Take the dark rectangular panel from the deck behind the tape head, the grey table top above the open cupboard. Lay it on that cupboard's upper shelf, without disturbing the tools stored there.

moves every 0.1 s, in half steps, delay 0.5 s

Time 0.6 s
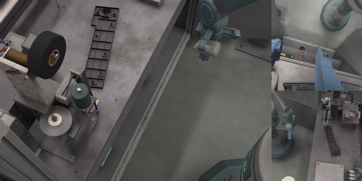C563 R551760408500600500457500410090e584620359

R501540497e498544501
R499540498e498544501
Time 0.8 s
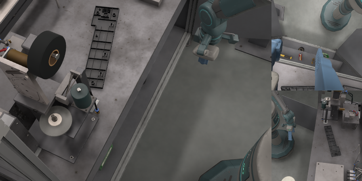C563 R551765408500600500457500410090e583625360

R501542497e497544503
R501538497e498542501
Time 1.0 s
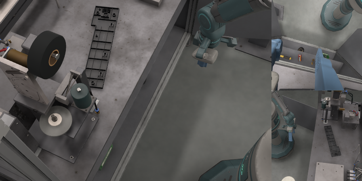C563 R550770408500600500457500410090e583629360

R501536497e500542500
R501536497e500542500
